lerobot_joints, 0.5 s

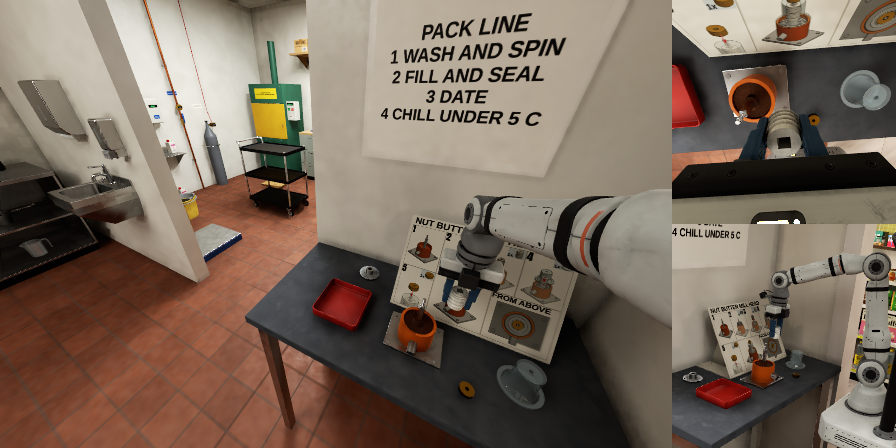R joints -15 2 110 0 67 15, 456 111 191, 0 0 -100, 0 -100 0, 36. Torso joints 433. Base. Camera 3 192 609, 76 40 -51, 47 -89 0
{"j1.pos": -15.5, "j2.pos": 2.4, "j3.pos": 110.2, "j4.pos": 0.3, "j5.pos": 67.3, "j6.pos": 15.3, "grip.pos": 33, "t1.pos": 432.9, "forward.pos": 0.0, "left.pos": 0.0, "turn_left.pos": 0.0}

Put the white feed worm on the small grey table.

{"j1.pos": -7.4, "j2.pos": 4.8, "j3.pos": 118.1, "j4.pos": 0.0, "j5.pos": 57.1, "j6.pos": 7.3, "grip.pos": 27, "t1.pos": 432.9, "forward.pos": 0.0, "left.pos": 0.0, "turn_left.pos": 0.0}
